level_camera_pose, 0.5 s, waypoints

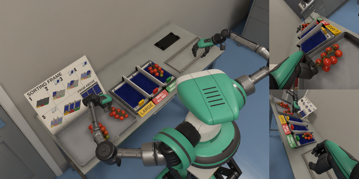R 354 1149 1196, -17 99 3, -97 -17 18, 26, tips 15 26 124, 21 68 125, 4 67 125, -13 68 121, -27 70 109. L -226 1290 901, -3 100 2, -63 0 -78, 0, tips 15 -40 125, 16 -52 126, 6 -44 74, -10 -40 65, -21 -39 59. Base. Camera 2189, -4 78 63, 100 5 0
R589787549483599503403483518026t500500500i500500500m500500500r500500500l500500500 L443823475497600502437500422000t500500500i500500500m500500500r500500500l500500500 B500500500

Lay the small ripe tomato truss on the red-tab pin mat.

Ri500499499r500501500l500501500 L446809474472593524437501422000t501494498i501506498m500500496r500500496l500499497
